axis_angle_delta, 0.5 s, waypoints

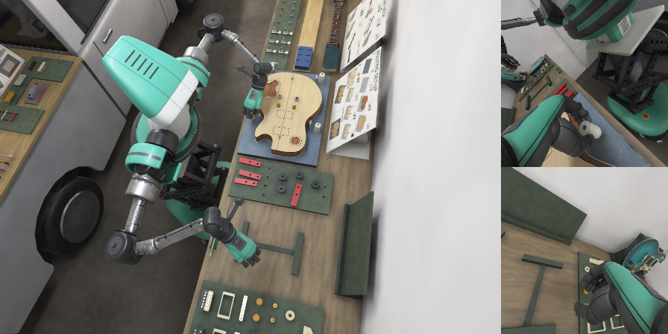R 453 -416 207, 0 1 -100, 91 -42 -1, 28, tips 15 25 124, 21 68 125, 4 69 125, -12 69 122, -27 71 109. L 306 222 82, 0 0 -100, 26 97 0, 18, tips 14 -28 124, 24 -61 126, 6 -61 125, -10 -43 56, -22 -42 51. Base. Camera 590 -599 1303, -17 40 -90, 97 22 -8

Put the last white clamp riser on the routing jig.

right position: 0.0 0.0 0.0; rotation: 0.66 0.75 0.07 0.2; gripper: 2.9; thumb: 0.0 0.0 0.1; index: -0.1 0.0 0.0; middle: 0.0 0.0 0.0; ring: 0.0 0.1 0.0; little: 0.0 0.1 0.0
left position: -0.1 0.1 -2.8; rotation: 0.09 -0.64 0.77 0.4; gripper: 0.3; thumb: 0.1 -1.3 -0.3; index: -0.2 0.9 -0.3; middle: 0.0 0.5 -0.2; ring: 0.0 0.0 0.0; little: 0.1 0.1 0.0
base: 0.0 0.0 0.0
